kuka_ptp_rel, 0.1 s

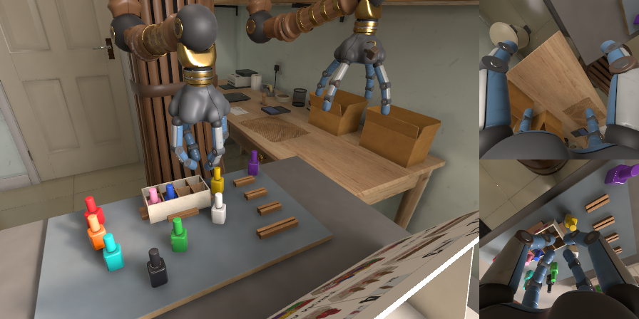R joints 2 -2 -1 103 -1 -101 -5, 525 -249 131, 0 -1 -100, 100 7 0, 30, tips 0 -25 179, 25 0 179, 0 25 179, -25 0 179. L joints -23 10 24 102 -4 -111 88, 599 222 218, 0 -1 -100, 0 -100 1, 195, tips 0 110 179, 110 0 179, 0 -110 179, -110 0 179. Torso joints 686. Camera 1020 -528 445, -68 54 -49, 61 79 2

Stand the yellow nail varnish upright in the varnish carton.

R: PTP_REL {A1 -0.61, A2 -0.06, A3 -0.74, A4 -0.16, A5 0.22, A6 0.39, A7 4.23}
R: GRIP(30.6)
